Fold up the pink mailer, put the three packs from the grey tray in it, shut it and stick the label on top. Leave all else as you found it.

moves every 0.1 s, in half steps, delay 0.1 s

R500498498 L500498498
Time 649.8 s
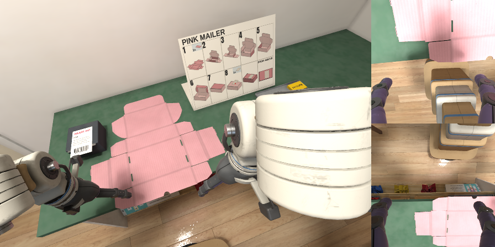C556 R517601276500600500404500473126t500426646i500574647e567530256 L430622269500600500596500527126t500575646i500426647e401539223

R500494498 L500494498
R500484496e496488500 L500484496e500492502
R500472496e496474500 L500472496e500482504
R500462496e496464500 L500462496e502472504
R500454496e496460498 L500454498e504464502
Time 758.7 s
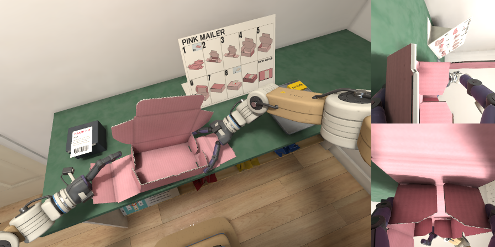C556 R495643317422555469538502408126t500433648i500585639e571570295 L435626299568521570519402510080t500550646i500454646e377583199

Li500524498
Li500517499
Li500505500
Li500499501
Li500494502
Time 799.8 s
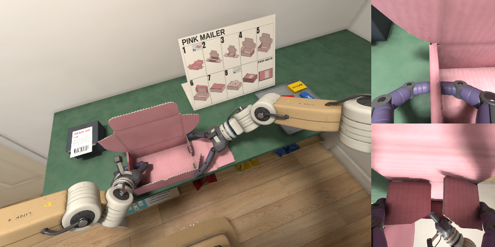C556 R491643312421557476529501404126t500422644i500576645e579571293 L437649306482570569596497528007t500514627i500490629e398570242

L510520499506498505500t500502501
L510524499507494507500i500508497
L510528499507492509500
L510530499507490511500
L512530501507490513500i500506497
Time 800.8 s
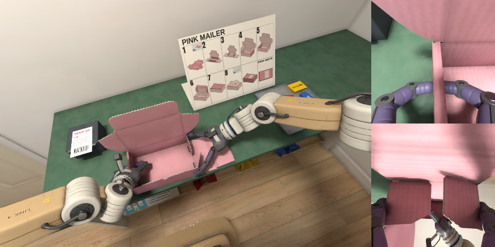C556 R491643313421557477529501404126t500422645i500576645e580571293 L436650306481572566596499529005t500516628i500494630e398572241

L506496497504496504500t500498499i500505497
L510490497509492511500t500499499i500502499
L514486497513488515500t500502500i500499500
L512488499511492511500
Li500500499
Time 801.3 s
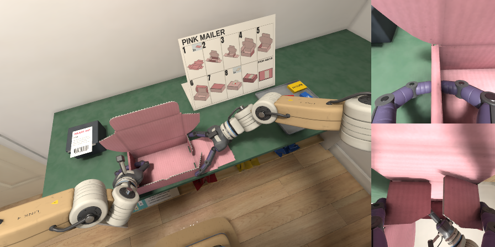C556 R492643313421557477529501404126t500422645i500576645e580571293 L437648306474568569594502533007t500516629i500493631e401573242

L504498498504496504500
hold
Lt500499499i500504497
Li500505497
L500502498t500493501i500500498
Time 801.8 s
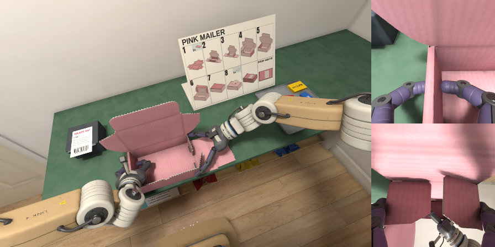C556 R492643313421557477529501404126t500422645i500576645e580571293 L437647306471566570594504535013t500518629i500489632e403574242

L500506498t500497501i500504498
L500510496t500497500i500508496
Ri500483506 L498516496t500498498i500512494
L498520496i500511495
L500522496i500509496
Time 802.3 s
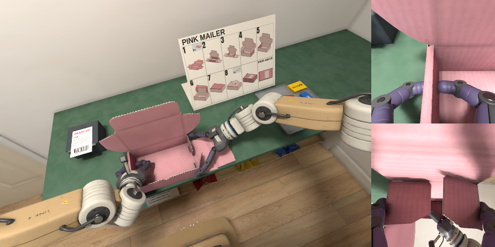C556 R492643313421557477529501404126t500422644i500576645e580571293 L438648306471566569593504536009t500514629i500489631e403575242

L502524496t500499500i500507497
Rt500511504i500484505 L500528496t500501501i500506498
Rt500510504i500485505 L500528496i500506498
Ri500486505
R498500500 L496500498500500500500
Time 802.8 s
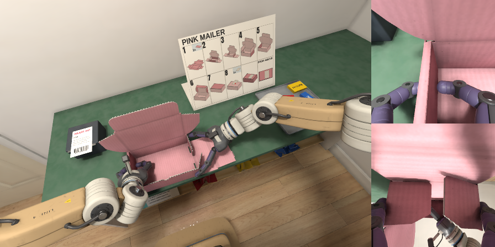C556 R492642313421556476529501404126t500423645i500577645e579571293 L437651305468570565593510535009t500514629i500488631e405577241

Ri500485505
L499488510510506499500
L502490500
Li500507496
Rt500507503i500486505 L504490498506504497500i500506497
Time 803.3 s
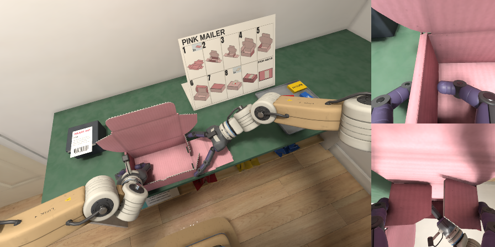C556 R491643313421557477529501404126t500424645i500577645e580571293 L436651305467571563593511536010t500514628i500487633e406579240

Rt500507502i500487504 L500486502513506493500i500502499
Rt500506502i500488504 L497482506519508488500i500500499
R500498496i500490504 L496478504517510488500t500500499i500501499
L500478498509512489500
Ri500489504 L500484496
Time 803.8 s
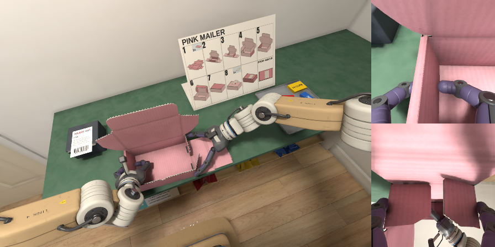C556 R491642313421556477529502404126t500423645i500576646e580571293 L437648307473566570594503534018t500515629i500481634e402573243

Ri500490503 Lt500498500i500511493
Rt500503501i500493502 L502494498502504498500t500495499i500517490
Rt500502501i500495502 Lt500492497i500522487
Rt500501501i500497502 L504496496t500490495i500525484
Ri500497501
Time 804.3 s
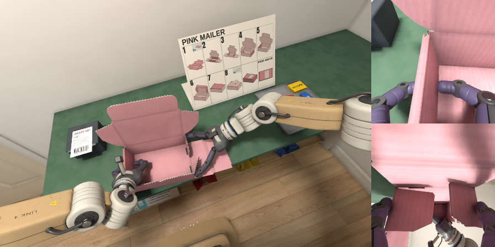C556 R492643313421557476529501404126t500427646i500576646e580570293 L436647307477565572595500530015t500513629i500481634e400569243

Ri500496502 Lt500494497i500520487
Rt500497499i500495502 Lt500498498i500515490
Ri500494503 Lt500500499i500512492
R498496500t500488493i500503497 L504498496t500502500i500508494
R502492500t500477484i500518487 L504500496t500502501i500507495
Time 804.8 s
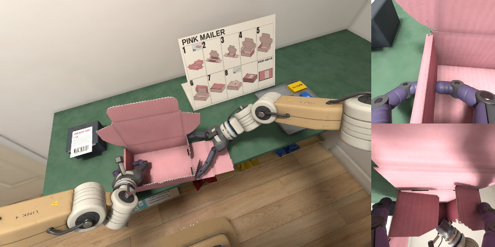C556 R492642313421557476530500404126t500425646i500580644e580570293 L437647307477565572595500531010t500511628i500484633e400569243

R504488500t500475481i500526481 L502504498t500502501i500506496
R506488499i500523482 L500506498i500504497
R506490499t500493493i500510492 L500506496t500499500i500504498
Ri500501499 L500504498t500498499
Ri500501499 L498504498t500497499i500505498
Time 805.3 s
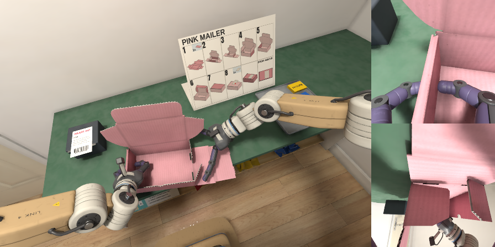C556 R493641313421557477529501404126t500399627i500601629e582569293 L437648306478565573596499530012t500514629i500486632e401569244

Lt500497499
Li500505498
hold
Li500504498
Lt500499500i500503499
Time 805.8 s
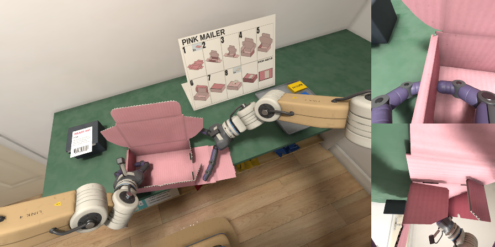C556 R493641313421557476529501404126t500399626i500601629e582569293 L437649306478566572595499530010t500513629i500486632e401569244

hold
R500496496 Lt500500499i500502499
Lt500501500
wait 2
R504498476500512500500 Lt500499500
R506498455500524500500 Lt500498500
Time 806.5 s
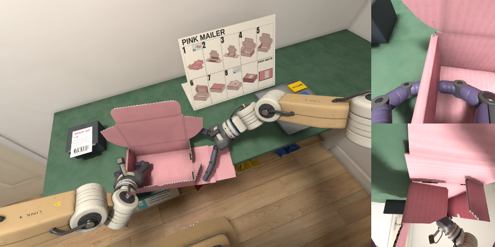C556 R493641313421557476529501404126t500399626i500601629e582569293 L437649306478566572595499530012t500514629i500486632e401570244

R502500454500526502500
R493504462500520502500 Lt500498499i500503498
R484506479500510500500
R479508490
R486504495
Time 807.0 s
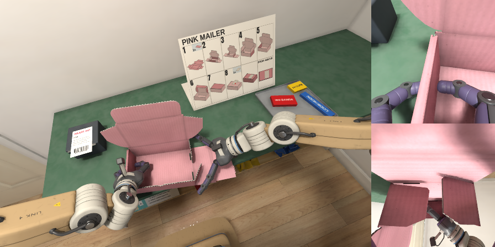C556 R492642304418557491512501401126t500399626i500601629e593575286 L437649306478566572595499530011t500513629i500486632e401569244

hold
hold
Rt500506505i500493504 Lt500498499
Rt500512510i500487508 Li500504499
R498498498t500512510i500487508
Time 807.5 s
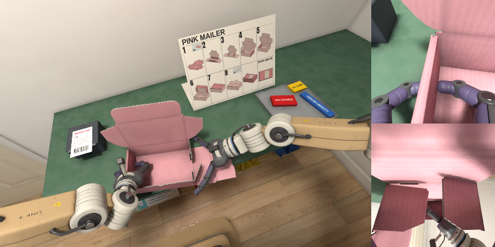C556 R491643304418556491511501401126t500401629i500598632e591576286 L437649306478566572595499530011t500513629i500486632e401569244

Rt500512509i500488508
Rt500512508i500487508
Rt500511508i500489508 Lt500499500i500503499
Rt500510506i500490506 Lt500500501i500502498
Rt500503501i500492503
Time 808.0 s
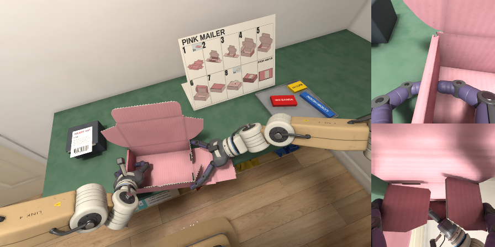C556 R491643304418556491511501401126t500418642i500582643e591576286 L437649306478566572596499530010t500513629i500486632e401569244

Rt500514504i500472507
Rt500526507i500454508 Li500502499
Rt500528508i500455507
Rt500532508i500453507 Lt500500499
Rt500525508i500464508
Rt500519507i500473508
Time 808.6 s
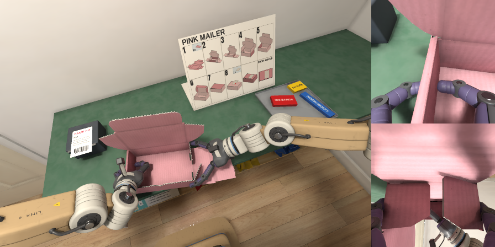C556 R491643304418556491512501401126t500424644i500574645e591576286 L437649306478566572596499530012t500514630i500486632e401569244

Rt500513505i500480507 Lt500499499
Rt500510504i500485506 Lt500497499i500504499
Rt500508503i500489505 Li500504498
Rt500510504i500484506
Rt500509503i500485505 Lt500499499
Rt500507503i500488505
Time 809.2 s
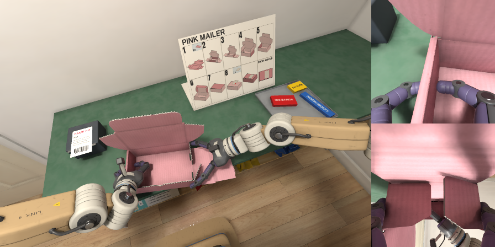C556 R491643304418556491512501401126t500423644i500578645e591576286 L437649306478566572596499529010t500512629i500486632e401569244

R498498500500498500500t500505502i500491503 L502496498t500500499i500502499
R499500508500492500500t500507503i500487505 L502492498t500500501i500501500
R499500516500488500500t500512505i500479507 L502490500t500502500i500498500
R500498518500488500500t500514505i500476507 L500490500t500504500i500497499
R500498518500486500500t500515505 L500488500t500507500i500495499
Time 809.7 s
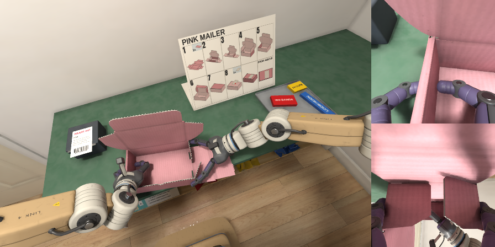C556 R491643306418556486517500401126t500422644i500577645e589575288 L437648306478566572596499530014t500513629i500483633e401569244

R502500520500486500500t500514505i500479506 L500488500t500507501i500497498
R502500518502486500500t500513505i500480506 L498488500t500506501i500499498
R500500518502486500500 L500488500i500500499
R499500514502488498500 L502490498t500502500i500501499
R501498508 Li500501500
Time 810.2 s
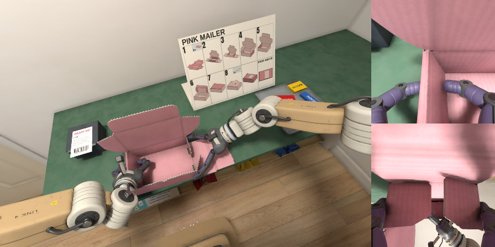C556 R491643312420556476529500404126t500423645i500577645e580572293 L438646307478565573595499530027t500523630i500479631e400569244

Rt500512504 Lt500499500
R500498498i500480506 Lt500497499i500502499
Rt500511504 L500498498t500495498i500505498
R500498498502500502500 Li500504498
Rt500513504i500477507 Lt500497499
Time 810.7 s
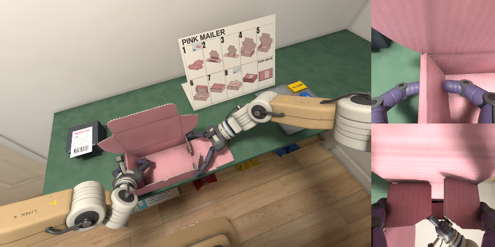C556 R491643313422556474531499405126t500423645i500577645e577571294 L438646307478565573596499530025t500522630i500480630e400569244

Rt500514505i500474508
Li500503499
Rt500514505 L494500497t500496499i500507497
Rt500513504i500475507 L488504495t500493497i500512494
Rt500512504i500478507 L490502495500498500500t500492496i500512494
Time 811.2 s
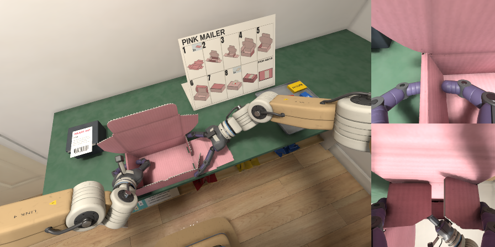C556 R491643313421556474531499405126t500423645i500577645e577571294 L437646307478565573596499529020t500519629i500482629e400569244

Rt500511504i500479507 Lt500491496i500511495
Rt500510503i500480506 Lt500492497i500509497
Rt500509503i500481506 Lt500492498i500510497
Ri500482506 Lt500492497i500512495
Rt500506503i500485505 Lt500495498i500508497
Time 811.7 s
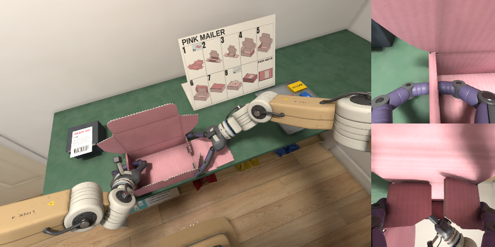C556 R491643313421556474532500405126t500423645i500577645e577571294 L436647307478565572595499530006t500512628i500490627e399569243

R500498498t500505502i500488504 L500498498t500495498i500508498
Rt500505502i500489504 Li500508497
Rt500508503i500485505
Rt500513505i500477507 Lt500493497i500509496
Rt500518506i500469508
Ri500468508
hold
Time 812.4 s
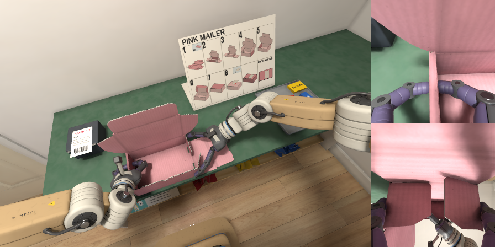C556 R491643313421556474531499405126t500423645i500576645e577571294 L436647306478565572595499530004t500511629i500490629e399569243

Ri500470508
Rt500516505i500471508 L500502498
L500508498
L502512498t500492495i500512494
Rt500514505i500473507 L502516498500500502500t500490494i500515492
Ri500475507 L502516498t500489494i500517491
Rt500513505i500476507 L502516496500500500500t500488493i500520488
